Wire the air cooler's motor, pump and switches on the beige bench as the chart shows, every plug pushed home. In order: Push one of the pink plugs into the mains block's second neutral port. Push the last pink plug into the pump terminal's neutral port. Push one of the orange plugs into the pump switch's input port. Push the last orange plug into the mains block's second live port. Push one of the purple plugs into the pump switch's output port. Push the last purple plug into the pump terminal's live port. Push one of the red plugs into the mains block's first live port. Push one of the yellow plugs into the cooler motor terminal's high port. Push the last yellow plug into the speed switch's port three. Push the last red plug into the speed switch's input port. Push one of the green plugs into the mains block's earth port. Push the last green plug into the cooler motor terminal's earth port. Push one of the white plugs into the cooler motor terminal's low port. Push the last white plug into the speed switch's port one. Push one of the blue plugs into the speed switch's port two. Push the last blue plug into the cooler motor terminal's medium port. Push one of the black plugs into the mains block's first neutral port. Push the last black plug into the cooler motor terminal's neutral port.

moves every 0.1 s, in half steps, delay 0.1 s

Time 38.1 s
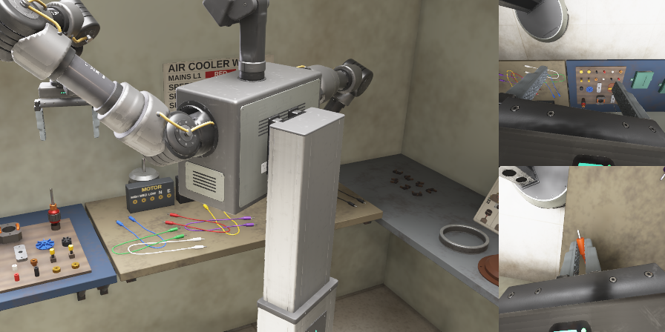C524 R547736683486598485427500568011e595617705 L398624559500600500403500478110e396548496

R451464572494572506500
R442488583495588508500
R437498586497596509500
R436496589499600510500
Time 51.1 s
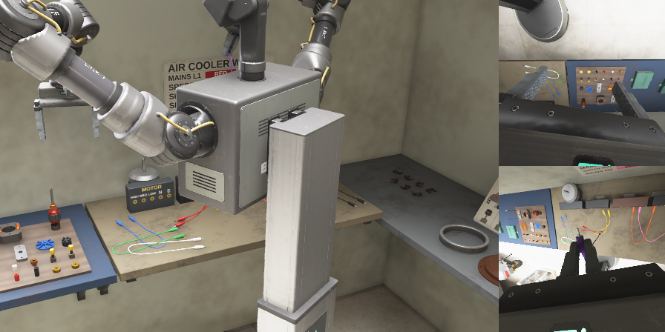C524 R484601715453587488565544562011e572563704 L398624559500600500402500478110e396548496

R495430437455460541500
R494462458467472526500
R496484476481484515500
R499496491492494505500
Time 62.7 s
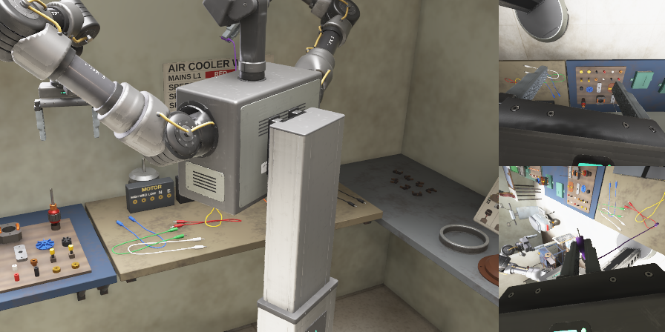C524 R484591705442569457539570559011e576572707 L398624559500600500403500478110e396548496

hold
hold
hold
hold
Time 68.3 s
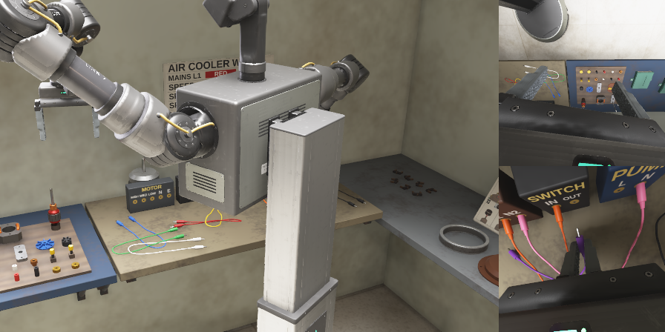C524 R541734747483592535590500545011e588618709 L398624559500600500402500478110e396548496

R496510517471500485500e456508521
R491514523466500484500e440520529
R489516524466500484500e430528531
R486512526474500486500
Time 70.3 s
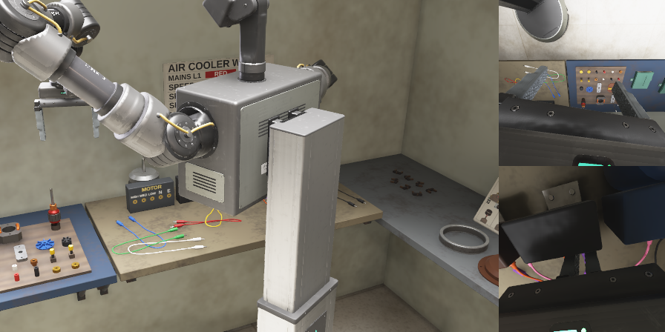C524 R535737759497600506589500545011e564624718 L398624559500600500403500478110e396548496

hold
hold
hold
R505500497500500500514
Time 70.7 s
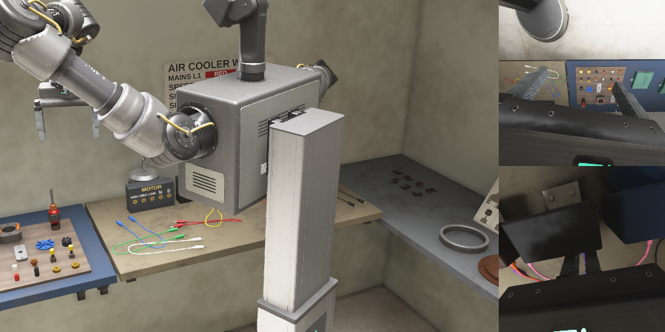C524 R535737759497600506589500545011e564624718 L398624559500600500403500478110e396548496

R505500497500500500510
hold
hold
R499492498
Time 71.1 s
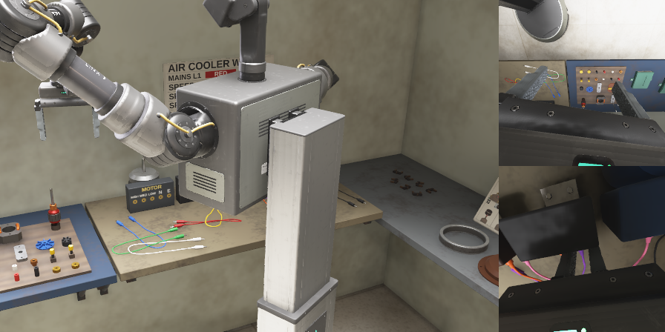C524 R536737759497600507589500545021e565624718 L398624559500600500402500478110e396548496

R501482497
R503470491
R507460481
R497464469500494500505
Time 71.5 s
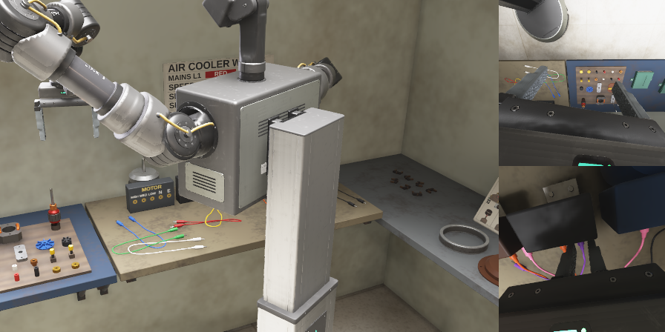C524 R537732757497600507589500545021e570621717 L398624559500600500402500478110e396548496

R476478456500486500500
R451492443504468502500
R431500438508444505500
R419502433507426507500
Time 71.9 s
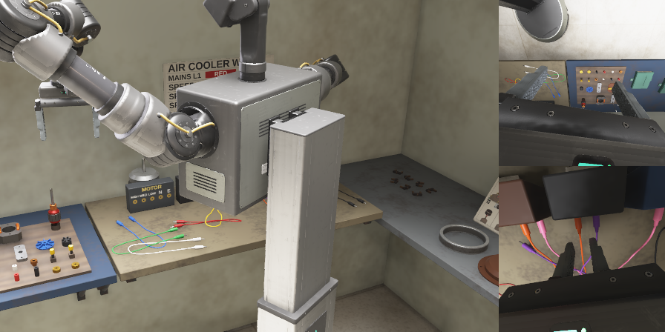C524 R528729746493599509577500564026e573619716 L398624559500600500403500478110e396548496

R414500434505416508500e483496506
R418500436507416510500e475496509
R426498445505426511500
R447500458501444509500
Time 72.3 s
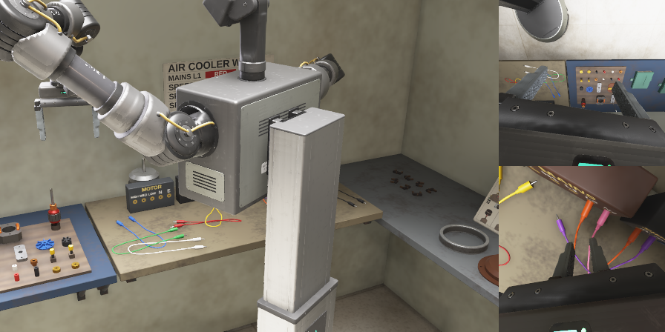C524 R512729733483598506530499596026e568619718 L398624559500600500403500478110e396548496

R466500474499466506500
R485502488499484503500
hold
hold
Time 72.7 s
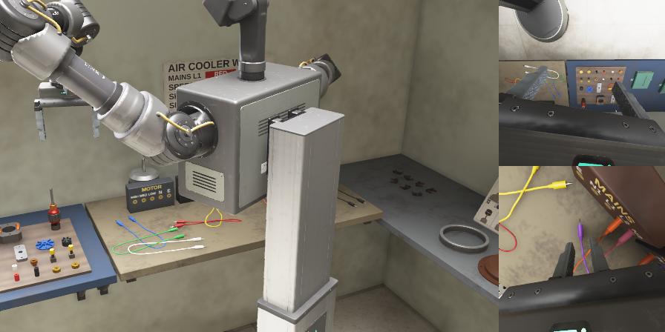C524 R507729729480598503513500599026e566619718 L398624559500600500402500478110e396548496

hold
R497510499499508491500
R492524498497514481500
R484544498494520473500
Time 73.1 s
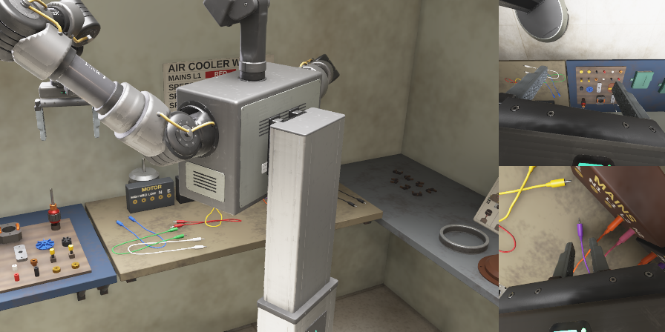C524 R507731729486599503518500598026e561620720 L398624559500600500403500478110e396548496

R483560499493522471500
R489562498494514480500
R497554499
R503534501
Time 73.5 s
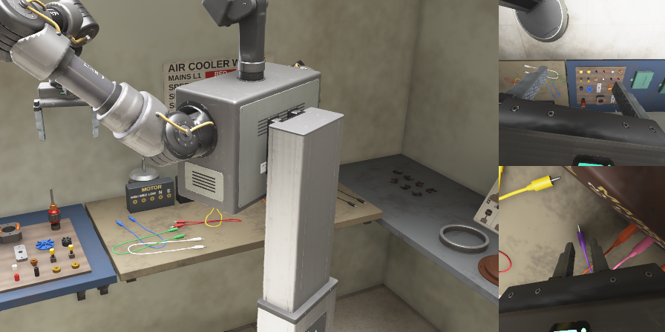C524 R504744729500600499528501596026e545628721 L397624559500600500402500478110e396548496

R503516501503500501482
R500506500
R499502498500500500500
hold
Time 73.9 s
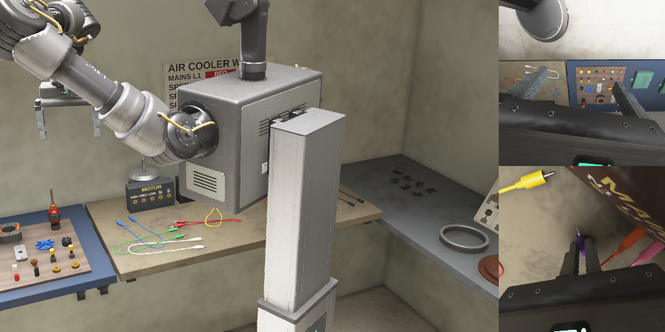C524 R505746729500600500528500596011e544629720 L398624559500600500402500478110e396548496

R500498500
R500490500500500500496
R501478502
R509454506501502502500
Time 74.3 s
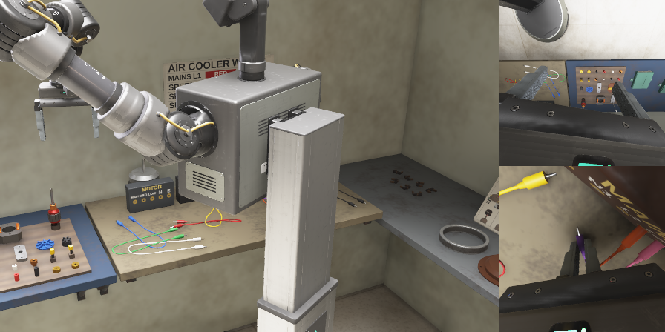C524 R504744729500600500528500596011e545628721 L398624559500600500403500478110e396548496

R522434512501506502500
R551432524503518508500
R584444538505532516500
R617468553510546522500
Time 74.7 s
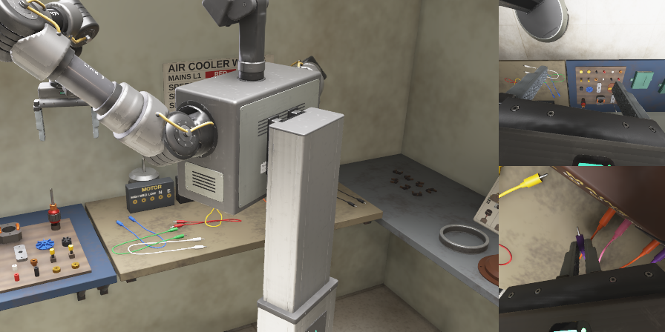C524 R514731734495600503540499592011e562620719 L397624559500600500403500478110e396548496

R633490559515558526500
R639504560521564525500
R638506558524564523500
R626508554525558520500
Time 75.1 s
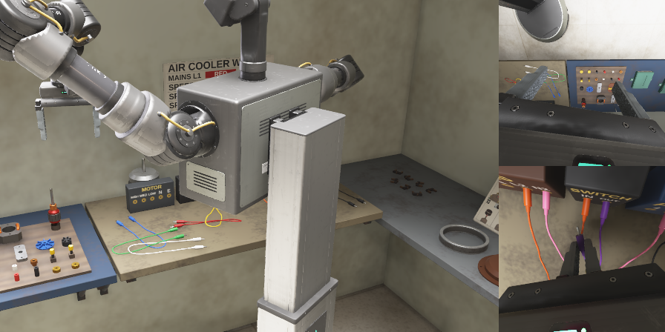C524 R542730747482596521575500566011e589617708 L398624559500600500402500478110e396548496

R607512547521548515500
R572512534515534509500
R539508520509518503500
R513504508504506502500
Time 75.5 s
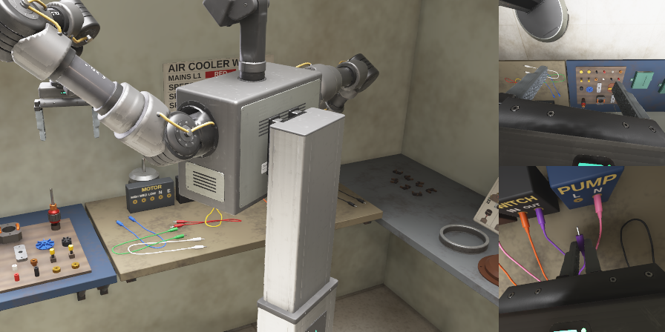C524 R558732754482592536589500545011e595616705 L398624559500600500403500478110e396548496

hold
R499500498500500500500
hold
hold
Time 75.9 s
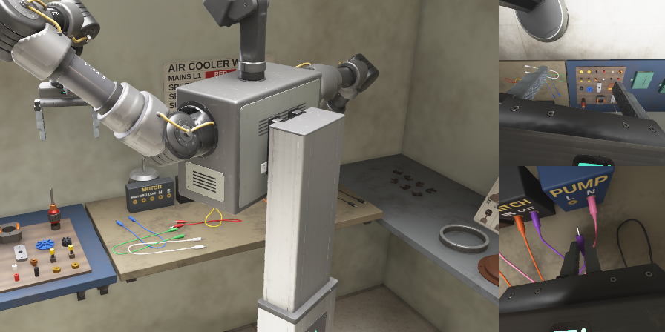C524 R558732754482591536590500545011e595616705 L398624559500600500403500478110e396548496

R500506500495500496500
R498510504490500495500
R493514514483500492500
R488516522479500490500
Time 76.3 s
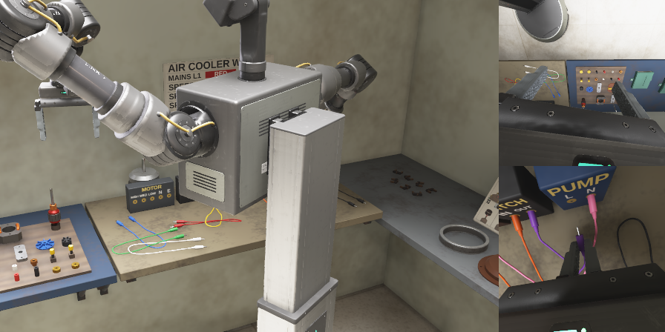C524 R558734756485594530589500545011e592617707 L398624559500600500402500478110e396548496

R484516527481500489500
R485512529485500491500
R487506525490502495500
R491502520
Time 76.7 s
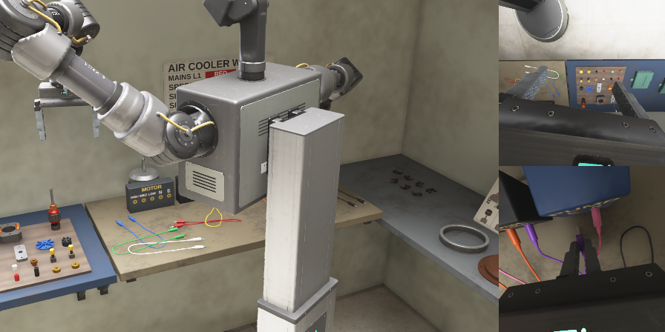C524 R555737761491598519590500544011e582621712 L398624559500600500402500478110e396548496

R494500516
R493498514
R492498517
R493500519
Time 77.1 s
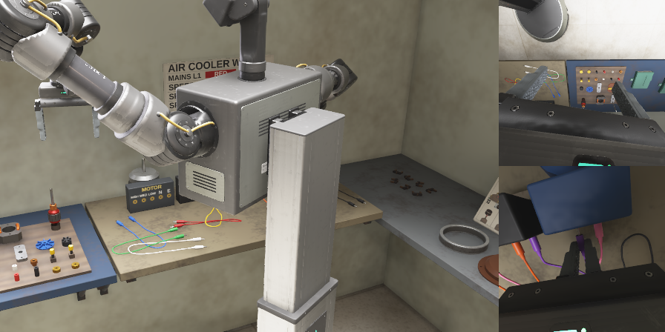C524 R553737764491598518590500544011e579622713 L398624559500600500402500478110e396548496

R491500520
R492500524
R494500523
R492502524
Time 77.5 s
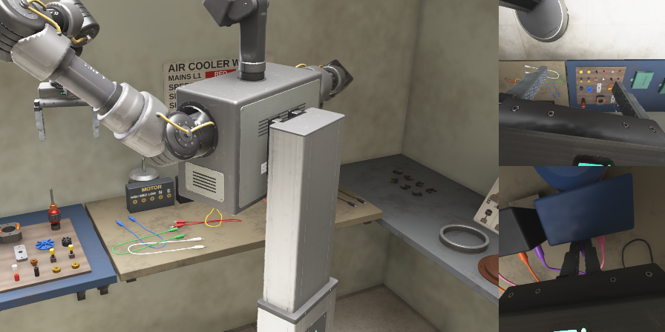C524 R552737766491598517590500544011e576623714 L398624559500600500402500478110e396548496

R493502522
R495502515
R502502506
R507502496
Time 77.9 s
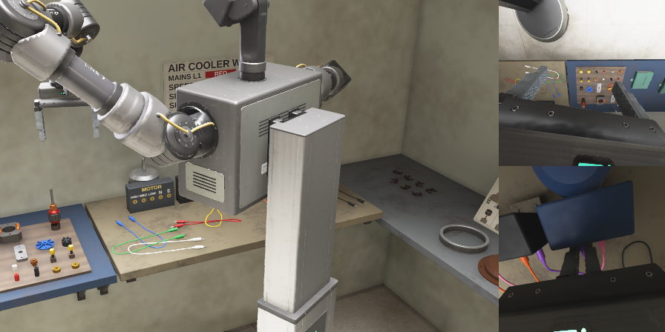C524 R552737767491598517590500544011e575624715 L398624559500600500402500478110e396548496

R506502494
hold
hold
R504500495500500500515
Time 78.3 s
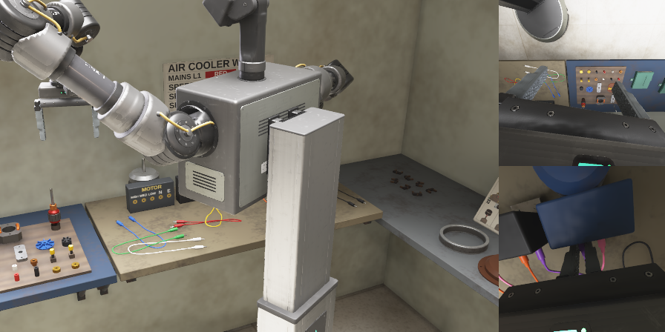C524 R552737767491598519590500544011e577623714 L398624559500600500403500478110e396548496

R504500495500500500510
hold
hold
R501498497
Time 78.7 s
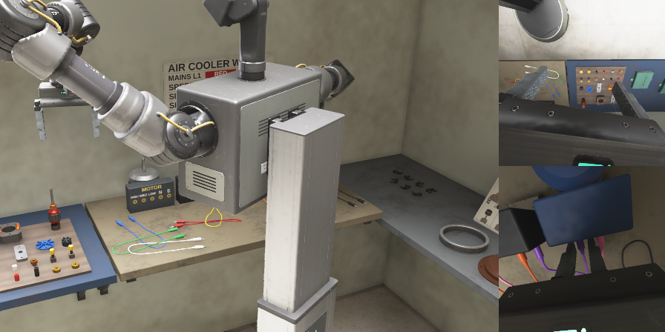C524 R552737766491598519590500544021e577623714 L398624559500600500402500478110e396548496

R501490497
R501478494
R501466487
R498460475500498500505
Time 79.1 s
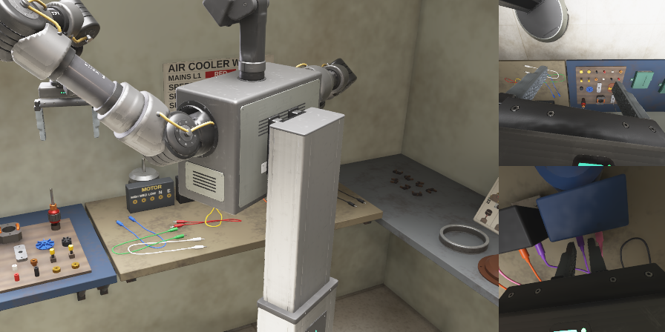C524 R553733765491598519590500544021e581621713 L398624559500600500402500478110e396548496

R476472456499494498500
R449488440499490498500
R415498428500482500500
R394500421498472501500e477500512
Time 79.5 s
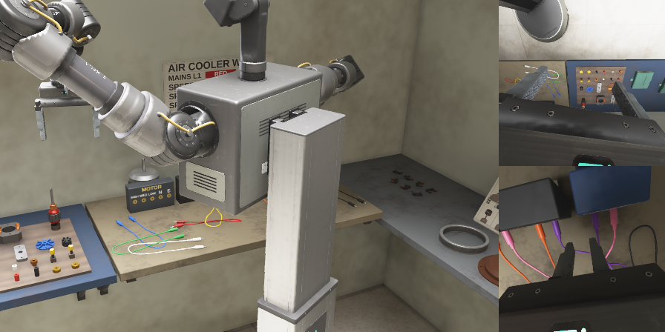C524 R543729753490598519586499551026e584618711 L398624559500600500403500478110e396548496

R381502415498466501500e461500521
R377502410500462500500
R381500408500462500500
R382498410498462501500
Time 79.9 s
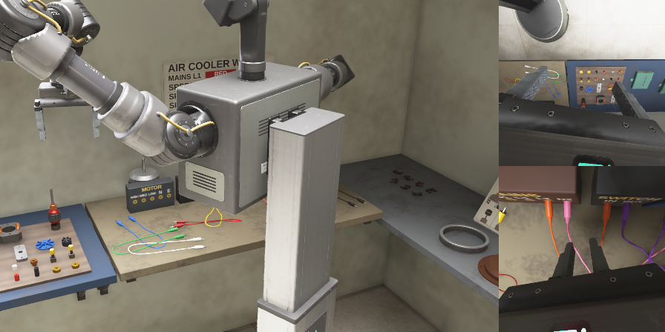C524 R518730735486598515570499571026e574620716 L398624559500600500403500478110e396548496

R385500410498462501500e419514526
R385500408500462500500e402514525
R381498405500460500500e391514523
R381498408499460498500e382518517
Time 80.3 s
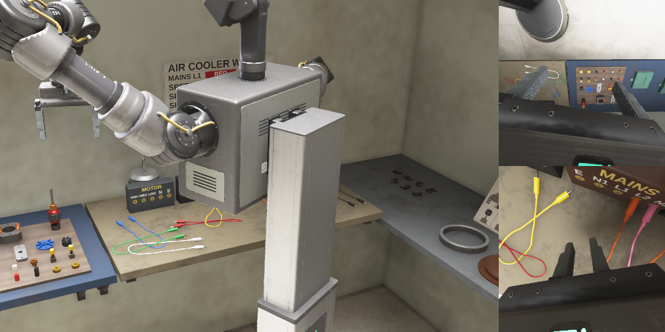C524 R495729715482598511548499588026e555623721 L398624559500600500402500478110e396548496

R380500411499462498500e372518509
R377500410498462501500e367514501
R377498410498462501500
R385498415500464500500
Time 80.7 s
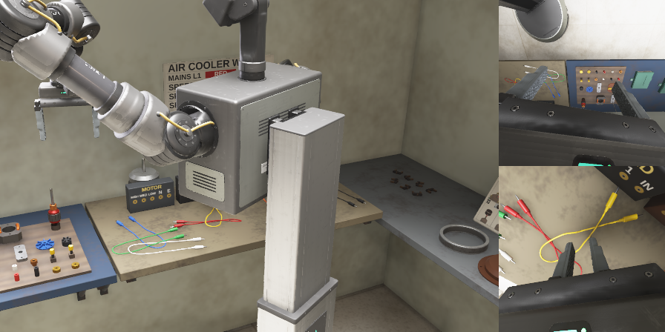C524 R470729696480598505522500598026e527626720 L398624559500600500403500478110e396548496

R394498421500466500500
R412502433500470500500
R440502455500480500500
R470502479500490500500
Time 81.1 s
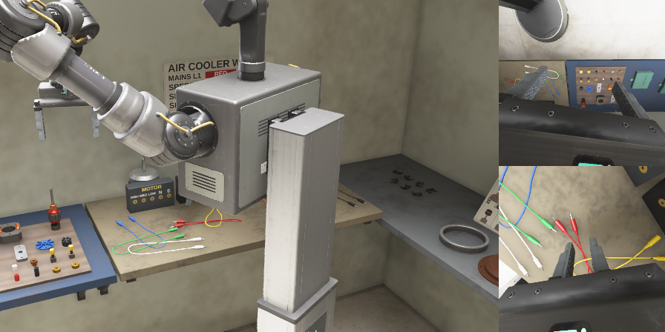C524 R451729682480598501501499600026e507628715 L397624559500600500403500478110e396548496

R491500494
R499500498
hold
R500500500
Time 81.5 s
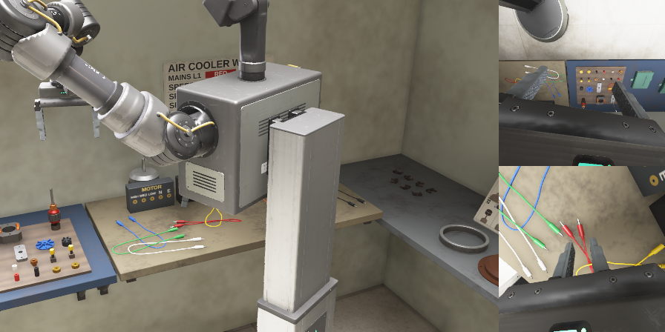C524 R450730681480598500499500600026e505629714 L398624559500600500402500478110e396548496

hold
R497506499500500500491
R493518500500498500500
R489538498498496501500
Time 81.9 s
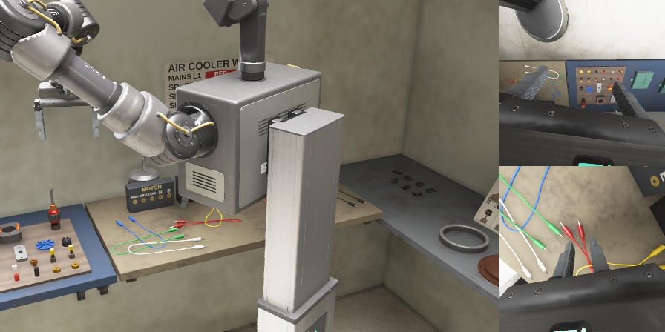C524 R449731681480598500499500600023e505630713 L398624559500600500403500478110e396548496

R484556498498496501500e483532485
R487564499500496500500
R491558501
R500546500
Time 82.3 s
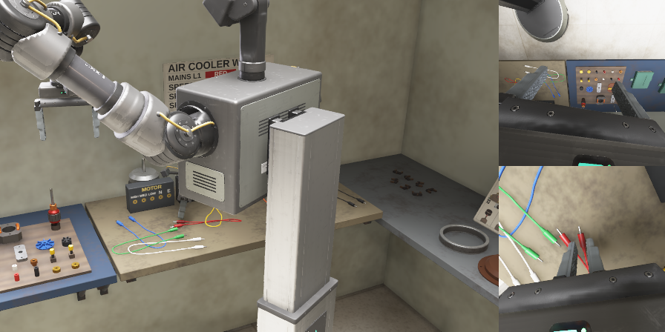C524 R447743681480598499496500600017e501637710 L398624559500600500403500478110e396548496

R503524501
R502508499501500502490
R500502500
hold
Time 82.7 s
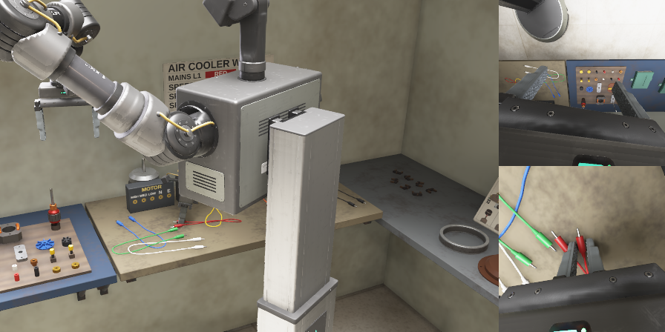C524 R447747681479598499496500600011e501640709 L398624559500600500402500478110e396548496

hold
R500488500
R501470502
R502434503
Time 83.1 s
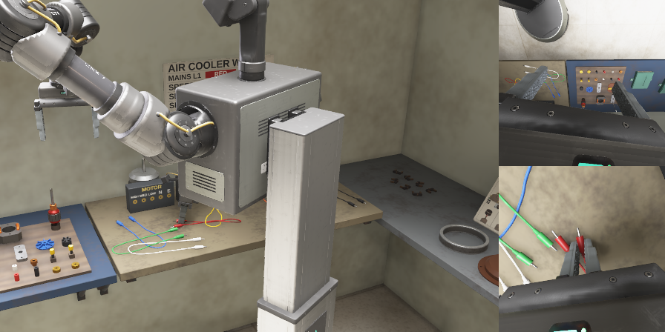C524 R447744681479598500496500600011e502638710 L398624559500600500403500478110e396548496

R503394505
R505360511497506499500
R508338519493512500500e534390530
R514326525486522500500e553382530
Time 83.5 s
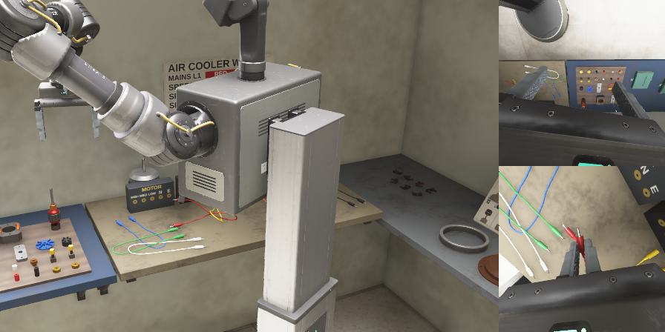C524 R448717683478598499500502600011e507620716 L398624559500600500403500478110e396548496

R517322527479532501500e570388524
R519322533473538503500e586400518
R521326539473542506500e596412512
R520332542472544509500e601426506
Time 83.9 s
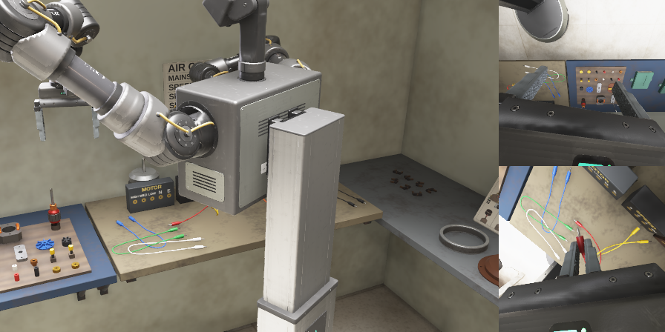C524 R451681690474596489525518595011e524599721 L398624559500600500403500478110e396548496

R519352540473544510500e597450502
R516368540473544513500e589466497
R514384536474544515500e582476494
R511402528478544517500
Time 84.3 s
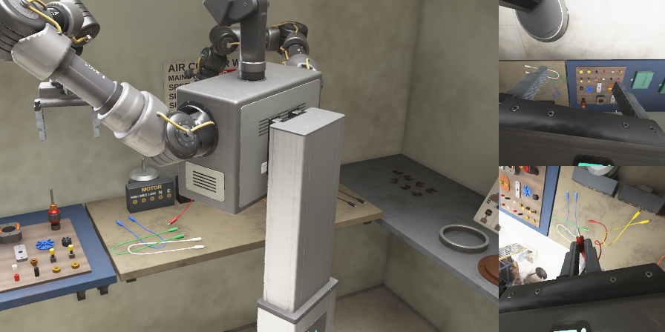C524 R455653698460590481550538577011e543591720 L398624559500600500403500478110e396548496

R506414517479544519500
R504424507480544520500
R503434501483544521500
R502440499485540521500
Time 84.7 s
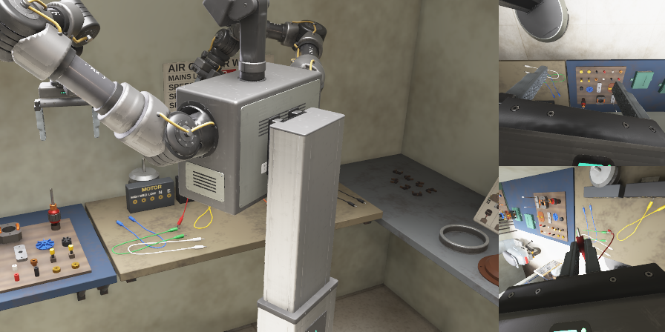C524 R456637701443581485565556552011e556591719 L398624559500600500403500478110e396548496

R502444499487536520500
R500450500491528515500
R500454500495518510500
R500458500
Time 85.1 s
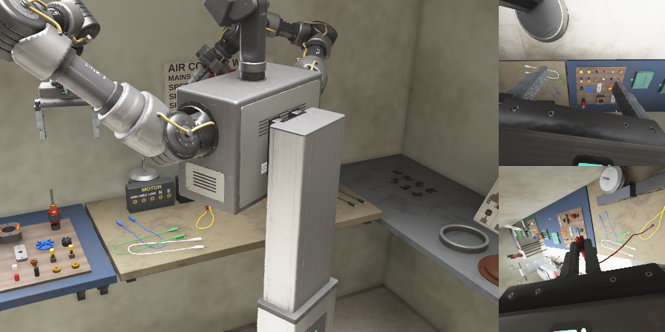C524 R456626701432573493567566534011e562591718 L398624559500600500403500478110e396548496

R499464498
R499476498500500500500
R500488500
hold
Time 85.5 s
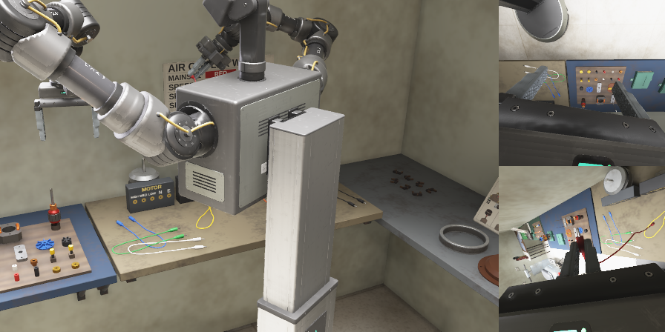C524 R456621700431572493567567533011e561589718 L398624559500600500403500478110e396548496

hold
hold
hold
hold
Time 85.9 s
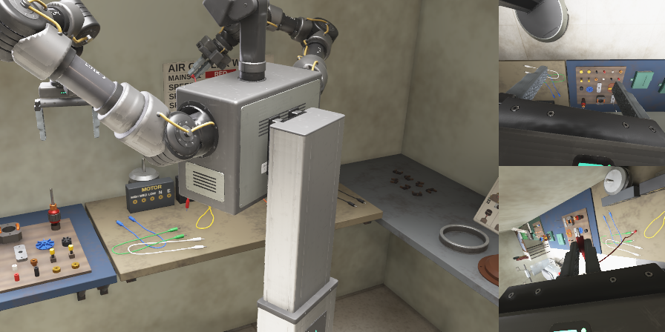C524 R456621701431572493567567533011e561589718 L398624559500600500402500478110e396548496

hold
hold
hold
hold
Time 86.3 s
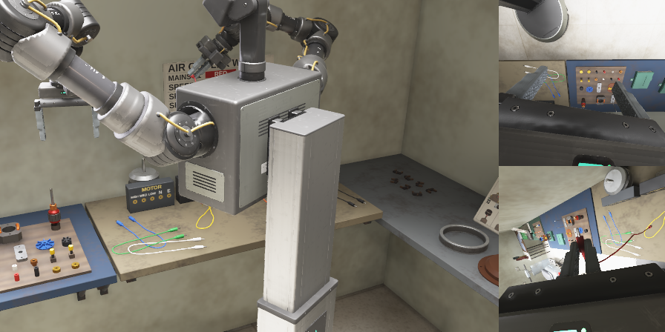C524 R456621701431572493567567533011e561589718 L398624559500600500403500478110e396548496

hold
hold
hold
hold
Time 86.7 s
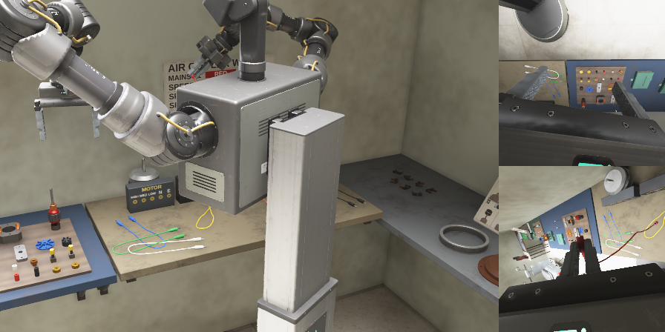C524 R456621701431572493567567533011e561589718 L398624559500600500403500478110e396548496

hold
hold
hold
hold
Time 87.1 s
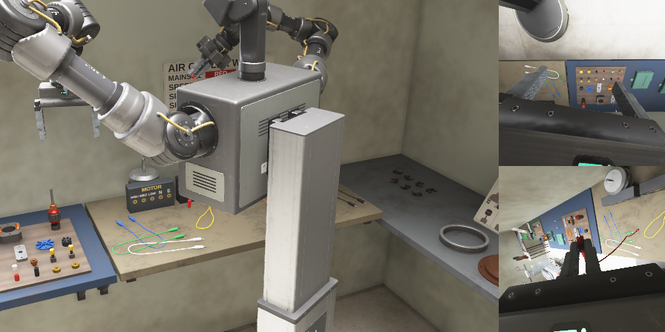C524 R456621701431572493567567533011e561589718 L398624559500600500403500478110e396548496

hold
hold
hold
hold
